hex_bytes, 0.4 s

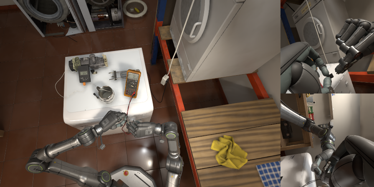R -57 915 174, -71 47 52, -70 -51 -50, 0, tips 19 46 147, 19 67 149, 8 54 75, -12 51 67, -26 49 60. L -83 935 206, 65 72 25, -45 63 -64, 0, tips 21 -44 128, 22 -66 130, 8 -52 81, -12 -49 71, -26 -48 65. Camera 965, 1 93 38, 100 -1 0

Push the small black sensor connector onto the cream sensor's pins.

88A84178E83B7C8576FFC8008008008008008008008008008008008008008008008AD8697F67B984E875FF2800800800800800800800800800800800800800800800
